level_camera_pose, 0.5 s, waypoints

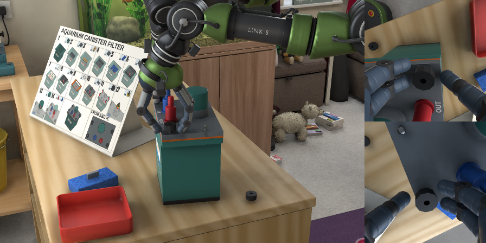R -54 466 1217, -5 99 -11, -6 -11 -99, 33, tips 0 -26 146, 12 22 146, -12 25 146. L -35 466 1041, 12 99 4, -99 12 6, 34, tips 0 26 145, 12 -25 147, -12 -25 146. Base. Camera 672, -1 40 92, 100 2 0
R486617554495599489494489401033t500500500i500500500m500500500 L491617510512599504401512506034t500500500i500500500m500500500 B500500500

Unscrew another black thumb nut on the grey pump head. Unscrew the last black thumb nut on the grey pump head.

R485616554495599489494489401021t500506499i500497500m500493501 L491616511512599504401512505020t500494500i500505500m500506500
